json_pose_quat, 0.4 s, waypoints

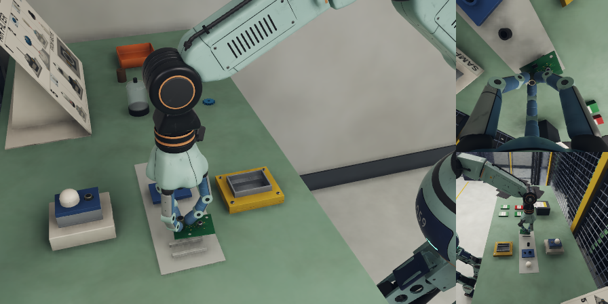R 565 100 68, 1 0 -100, -57 82 0, 9, tips 0 -13 146, 11 6 146, -11 6 147. Base. Camera 552 716 620, -9 -82 -57, -99 12 -1
{"arm": {"position": [0.565, 0.100, 0.068], "rotation": [0.007, -0.301, 0.954, 0.000], "gripper": 0.009, "thumb": [0.000, -0.013, 0.146], "index": [0.011, 0.006, 0.146], "middle": [-0.011, 0.006, 0.147]}, "base": [0.000, 0.000, 0.000]}

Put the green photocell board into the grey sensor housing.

{"arm": {"position": [0.534, 0.071, 0.076], "rotation": [0.003, -0.002, 1.000, 0.000], "gripper": 0.000, "thumb": [0.000, -0.007, 0.144], "index": [0.002, 0.001, 0.142], "middle": [-0.002, 0.000, 0.141]}}
